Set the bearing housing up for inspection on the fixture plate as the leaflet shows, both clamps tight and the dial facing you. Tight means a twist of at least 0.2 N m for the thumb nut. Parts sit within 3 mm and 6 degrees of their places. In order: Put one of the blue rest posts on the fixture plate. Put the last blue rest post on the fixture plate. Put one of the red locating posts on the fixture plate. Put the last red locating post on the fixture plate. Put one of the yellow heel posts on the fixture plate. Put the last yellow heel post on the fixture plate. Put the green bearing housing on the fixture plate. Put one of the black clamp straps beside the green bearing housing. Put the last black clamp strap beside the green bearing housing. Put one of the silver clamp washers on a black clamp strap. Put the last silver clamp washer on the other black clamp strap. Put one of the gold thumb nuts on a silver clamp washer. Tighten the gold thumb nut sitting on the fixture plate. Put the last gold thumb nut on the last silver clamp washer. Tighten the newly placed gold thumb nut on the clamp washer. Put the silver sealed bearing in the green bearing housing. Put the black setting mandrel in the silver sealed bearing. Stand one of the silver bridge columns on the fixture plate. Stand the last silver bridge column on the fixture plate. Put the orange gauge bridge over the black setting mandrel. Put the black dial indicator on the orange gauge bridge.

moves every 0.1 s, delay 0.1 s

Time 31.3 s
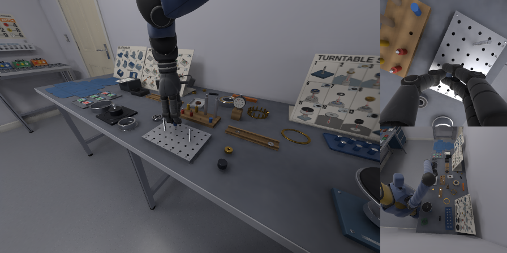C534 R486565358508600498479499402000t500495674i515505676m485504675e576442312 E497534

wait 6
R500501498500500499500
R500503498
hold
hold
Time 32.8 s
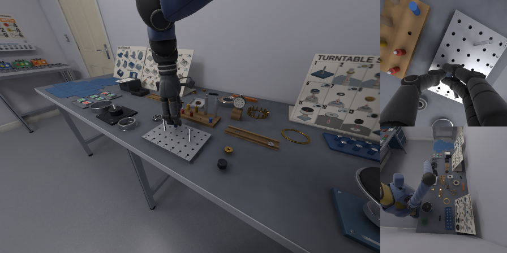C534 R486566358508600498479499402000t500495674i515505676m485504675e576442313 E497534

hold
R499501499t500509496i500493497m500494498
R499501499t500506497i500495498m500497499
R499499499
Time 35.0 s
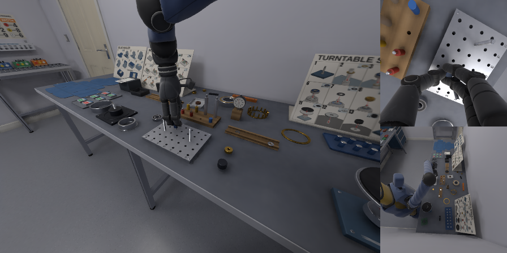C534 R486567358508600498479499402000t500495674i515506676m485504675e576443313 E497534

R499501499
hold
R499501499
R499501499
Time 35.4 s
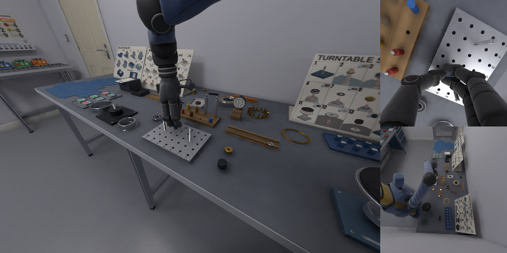C534 R486568358508600498479499402000t500495674i515506676m485504675e576443314 E497534

R499502499
R499501499
R499501499
hold
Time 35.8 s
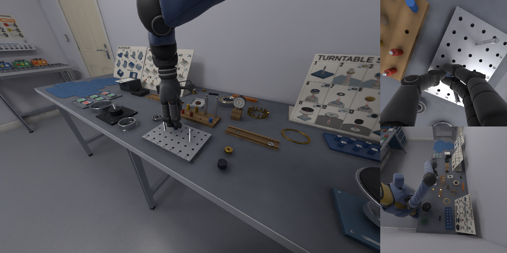C534 R486569358508600498479499402000t500495674i515506676m485504675e575443315 E497534

R499500499
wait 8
Rt500505498i500496498m500498499
R499498499t500499500i500500499m500502501
Rt500486502i500513501m500514502
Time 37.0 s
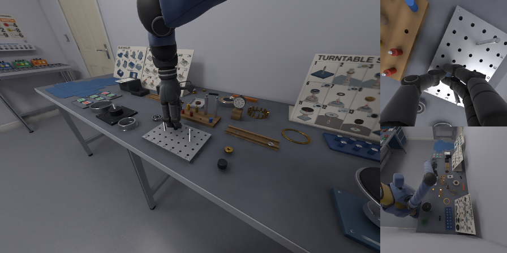C534 R486569358508600498479499402000t500494674i515506676m485504675e575444315 E497534

Rt500491503i500508502m500509503
R499498499t500485502i500517502m500518502
R499498498t500480501i500524502m500524502
Rt500478500i500527501m500527501
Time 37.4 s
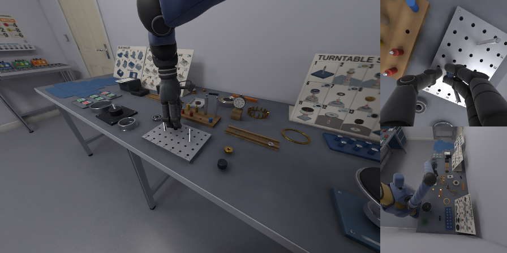C534 R486569358508600498479499402004t500485676i515512676m485510676e575443315 E497534

Rt500482500i500527502m500529502
Rt500492500i500520501m500526502
Rt500502500i500500501m500503501
Rt500506500i500491500m500492500
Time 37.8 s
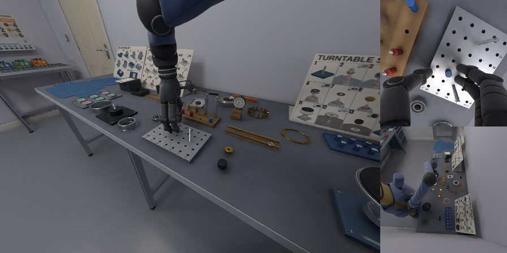C534 R486569358508600498479499402052t500463676i515538678m485537677e575443314 E497534

Rm500488500
Ri500494500m500489500
Ri500497500m500492500
R499498499501500499500
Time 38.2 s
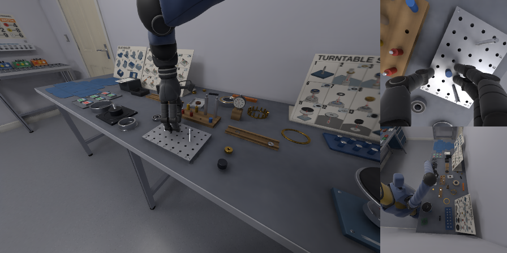C534 R486568358508600497479499402042t500468676i515532678m485532678e576443315 E497534

R499491499
R499482498m500500501
R500475498500501500500m500503500
R501473498500503500500m500503500
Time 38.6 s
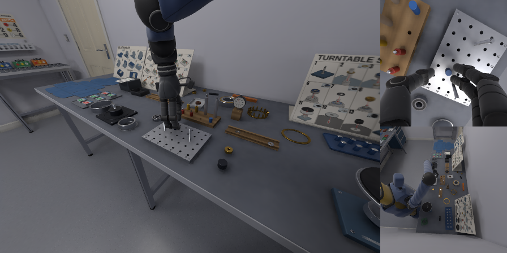C534 R486566358509600498479500402039t500468676i515531678m485527678e575442312 E497534

R502478500500508500500e504494490
R502484500500513500500
R503490500500516500500
R504492500500517501500t500504500i500496500m500496500
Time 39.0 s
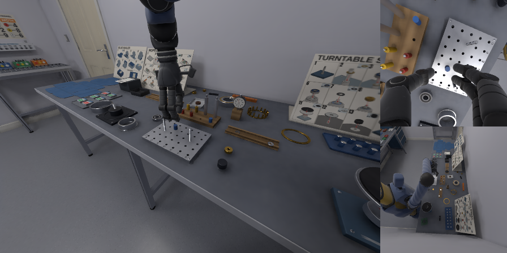C534 R487557358508600498471500404040t500468676i515531678m485530678e577439308 E497534

R506493500501517501500i500495500m500495500
R507494499501516500500t500504500i500495500
R507495499501516500500t500504500i500495500m500495500e511503501
R507497499500516501500t500504500i500495500m500496500
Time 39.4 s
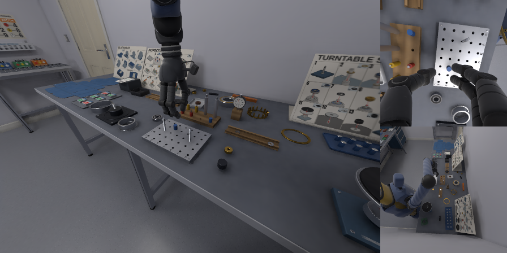C534 R489553358506600497447500415032t500472676i515527678m485526678e582441309 E497534

R507497499500516501500t500504500
R507498499500516500500t500503499i500497499m500497499
R506498499501517500500t500502500i500499500m500499500
R506499499501517500500t500503499i500497499m500497499e511504502
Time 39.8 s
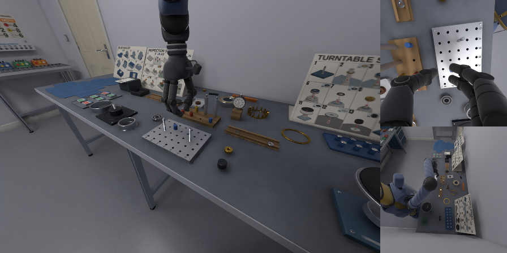C534 R493553358504600496428500431023t500476676i515522678m485522678e588443310 E497534

R506499499501516500500t500507498i500494498m500495498
R506499499501516500500t500500501i500499500m500499500
R506499499501516500500i500502501m500502501
R506499500500516500500t500496502
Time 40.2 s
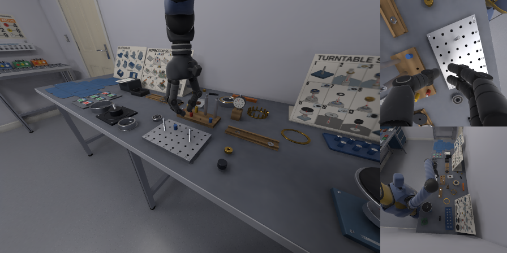C534 R495553358503600496413500450015t500481675i515518677m485518676e592445311 E497534

R506499499500516500500
R506499499501517500500e511505501
R506499499501517500500i500501500
R506499498501516500500
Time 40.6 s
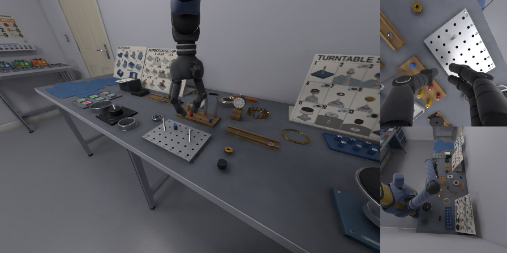C534 R498553358501600497404500473021t500477677i515521678m485521678e597447312 E497534

R506499499501516500500
R506498499501516500500e510504500
R506498499501516500500
R506499499501516500500
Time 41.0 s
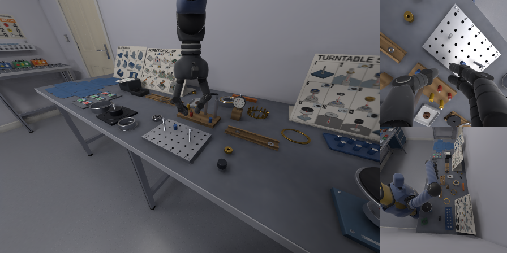C534 R501553358500600498400500496022t500477677i515522678m485521678e601449312 E497534

R507499499501517500500
R507499499501517500500
R507499499501516500500e507503499
R507499500500516499500
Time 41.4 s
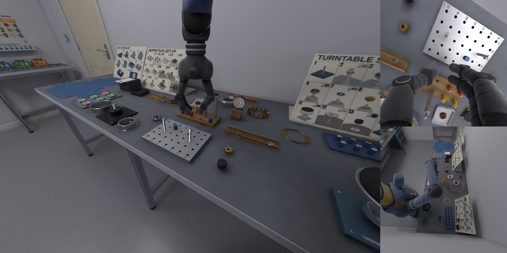C534 R504552358500600499402500521022t500477677i515522678m485521678e605451312 E497534

R508498500500516499500
R508499501501516500500
R510500502501516500500
R512500503501515499500e509504499
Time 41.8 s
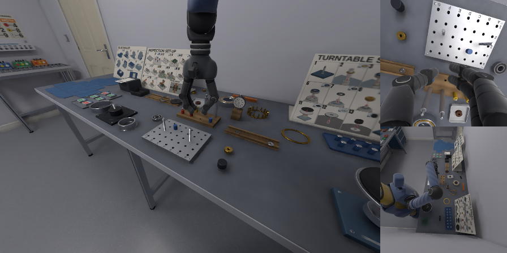C534 R508552358500600500410500543022t500477677i515522678m485521678e608452311 E497534

R518501508501510499500
R525503512e514501491
R526508517e514502493
R521512517
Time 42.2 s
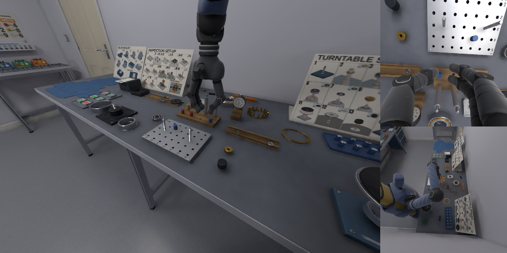C534 R514553361500600501417500556022t500477677i515522678m485521678e613453309 E497534

R513519513
R507523506e506511510
R502521501
R499516499
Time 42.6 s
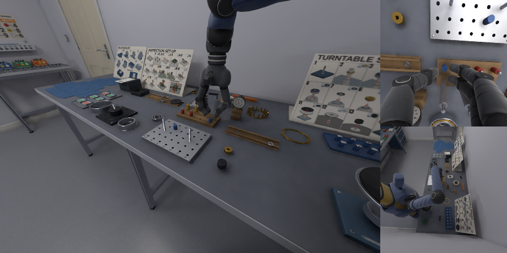C534 R523562367500600500417500556022t500477677i515522678m485521678e616457311 E497534

R498512498
R499509498500500500500
hold
hold
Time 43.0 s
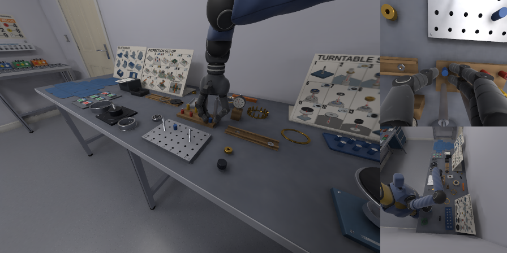C534 R523568367501600500417500556022t500477677i515522678m485521678e617459314 E497534

hold
R499499500
hold
R499499500
R499499500
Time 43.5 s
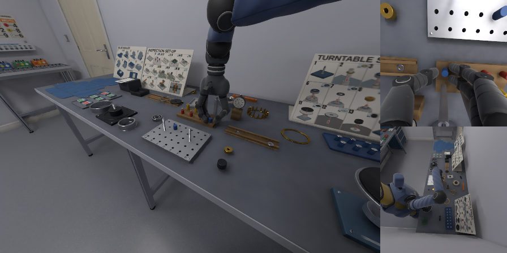C534 R523568367501600500417500556022t500477677i515522678m485521678e617460314 E497534

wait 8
R498499499
R498500499499500501500t500505500i500496500m500497500
Ri500495500m500496500
Rt500506500m500496500
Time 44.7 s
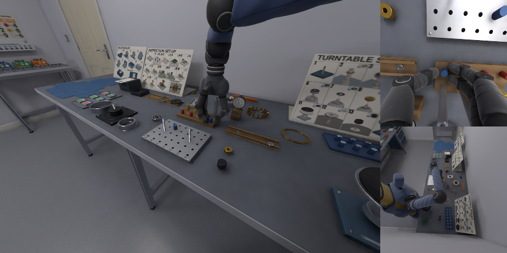C534 R522568368500600500417500556022t500477677i515522678m485521678e617460315 E497534

Rt500506500i500495500m500496500
Rt500506500i500495500m500496500
Rt500506500i500495500m500496500
R499499499t500500499i500495500m500496500
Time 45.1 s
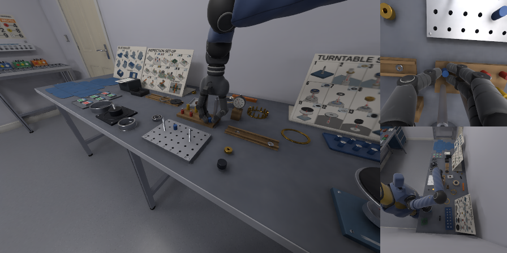C534 R522569368500600500417500556008t500485677i515515678m485516678e618460315 E497534

Ri500495500m500496500
Rt500499499i500500499m500495500
Ri500501500m500495500
Rt500504499i500498499m500500499
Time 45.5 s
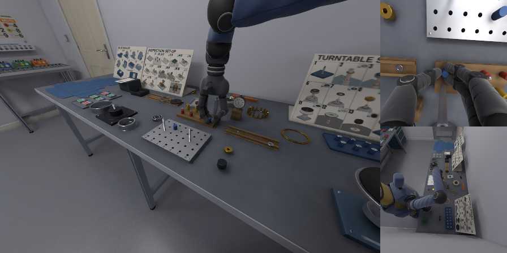C534 R522569368500600500417500556005t500484677i515511678m485512678e618460315 E497534

Rt500507498i500494499m500499499
Rt500506498m500498498
hold
Ri500496498m500496498
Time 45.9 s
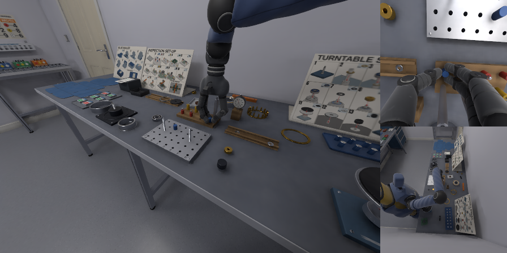C534 R522569367500600500417500556003t500486676i515511678m485511678e618460315 E497534

R499498498m500498499
hold
hold
hold
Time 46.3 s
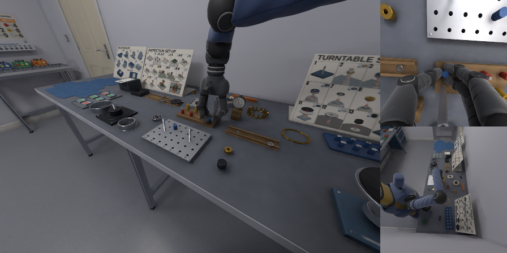C534 R522569367500600500417500556002t500486676i515510678m485511677e618460315 E497534

R498494499
R498488499e498495494
R498481499
R498475499
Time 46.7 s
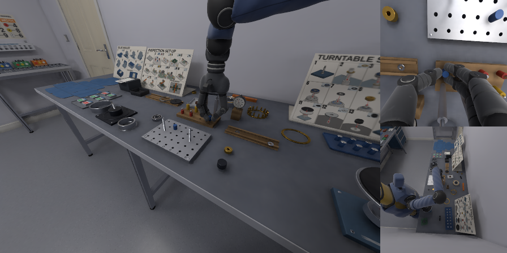C534 R522565367500600500417500556002t500486676i515510678m485511677e617459314 E497534

R498470500
R497467499e495486487
R492470492
R485476485501499500500
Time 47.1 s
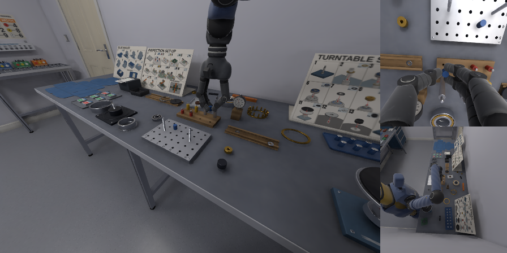C534 R522555367499600500417500556002t500486676i515510678m485511677e616454309 E497534

R480487478501498501500
R479495474501497502500
R478499473502497502500e502500498
R477499474502497503500t500505498i500496499m500497499
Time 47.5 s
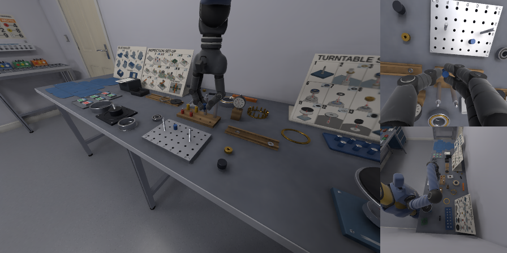C534 R513549358498600502415497553002t500486676i515510678m485511677e614451306 E497534

R476499473502496503500t500506498m500496499
R477498473501496503500i500495498e501500500
R476499473501496503500t500505498i500496498m500497499
R475499473501496503500t500505498i500495498m500496499
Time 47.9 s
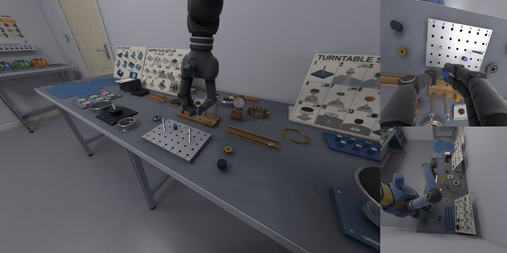C534 R505549349495600505413493549002t500486676i515510678m485511678e613450305 E497534

R475500474501496503500t500506497m500496498
R476501474501497503500e496500503
R479507477500498503500i500495498
R484515480500499502500
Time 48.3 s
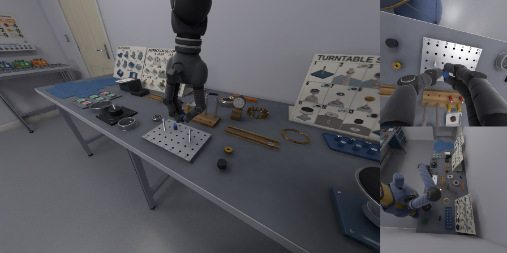C534 R494549338491599507411489544001t500487676i515510678m485511677e610449306 E497534

R491523489
R496526496t500505498m500496499e499510514
R499524499t500504499i500496499m500497499
R499519499
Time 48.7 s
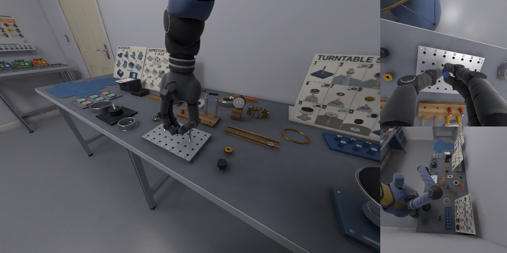C534 R490559333490599507411488544001t500487676i515510678m485511677e607451311 E497534

R499512500
R500508500
R500504499
hold
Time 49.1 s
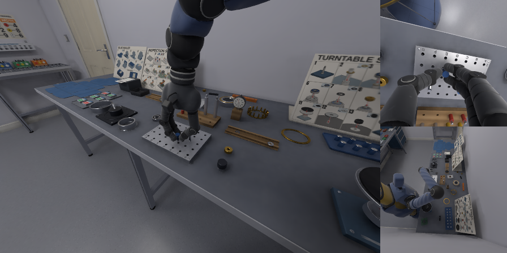C534 R490565333489599506411488544002t500486676i515509678m485511677e607454315 E497534

hold
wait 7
R499500500498499500500
R499501501497499500500
hold
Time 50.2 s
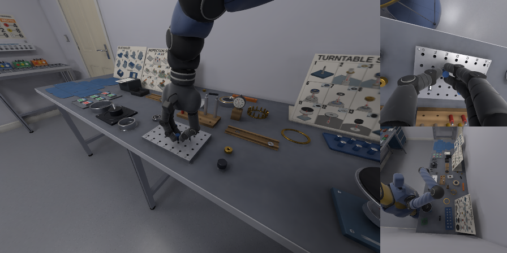C534 R490565333489599505411488543002t500486676i515509678m485511677e607455316 E497534

R500500499
R499500498
hold
R499501499
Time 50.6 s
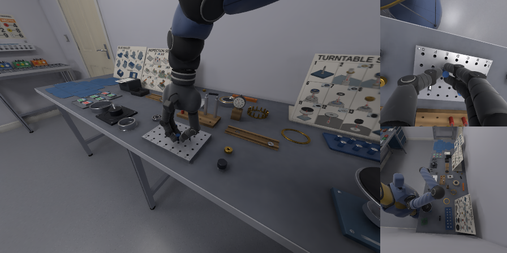C534 R490565334489599504411489543002t500486676i515509678m485511677e607455316 E497534

R500501499
R500501499
R499501499
R499501499e499499500
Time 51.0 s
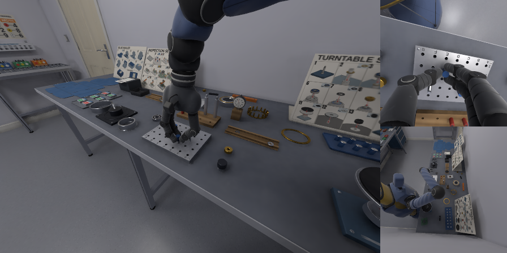C534 R490566334489599504411489543002t500486676i515509678m485511677e607456317 E497534

R498501499500500499500
R498502499499500498500t500505498
R498503499499500497500t500506498i500495498m500496499
R499501500499500497500t500504498i500497498m500497499
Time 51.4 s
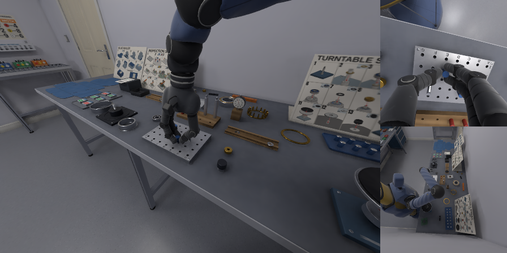C534 R490567334490599503410489543001t500486676i515509678m485511677e605455317 E497534

R498500499500500497500
R498500499500500498500i500497499
R498500500500500498500
R499500500
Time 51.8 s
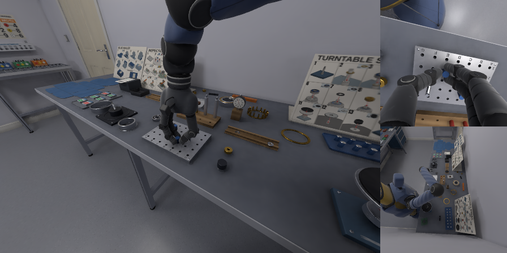C534 R490568333494600502410494543001t500486676i515510678m485511677e602454318 E497534

hold
hold
hold
hold
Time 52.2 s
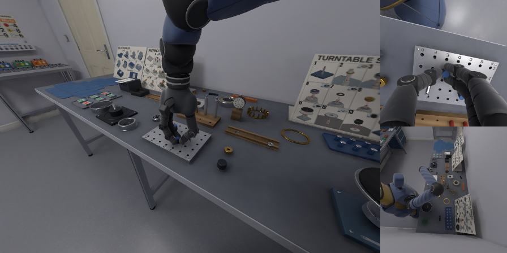C534 R490568334495600502410495543001t500486676i515509678m485511677e601453318 E497534

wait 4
R499500499
R499501500t500504499
Rt500501499i500500499m500501499
Rt500495500i500507500m500506500
Rt500491500i500512500m500510500
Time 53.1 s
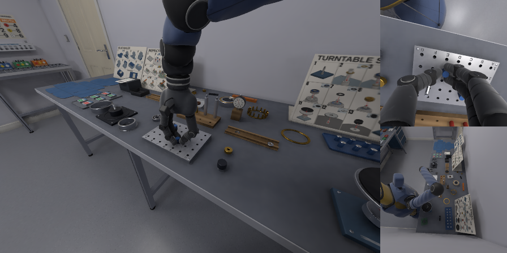C534 R490569334495600502410495543002t500486676i515509678m485511677e601454318 E497534

R499499499t500491501i500512501m500510501
hold
hold
Ri500501500m500501500
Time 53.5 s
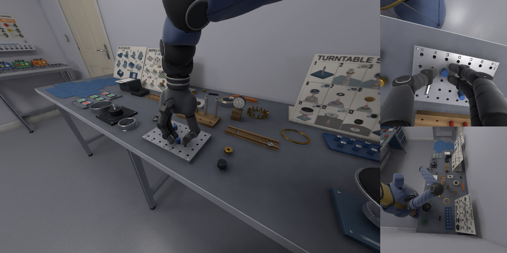C534 R490569334495600502410495543020t500478676i515520678m485520678e601454318 E497534

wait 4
R500500499
hold
hold
R499500499
hold
R499499499
R499491499
R499482499t500498500
R499474500t500499500e504491486
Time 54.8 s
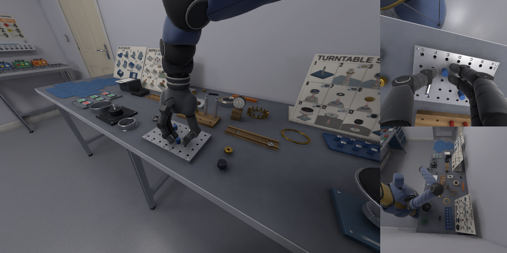C534 R490569334495600502410495543023t500477677i515522678m485522678e601453318 E497534

R500471503499500499500t500501500
R502472511499501499500
R505478521
R507487528500503499500e501498496
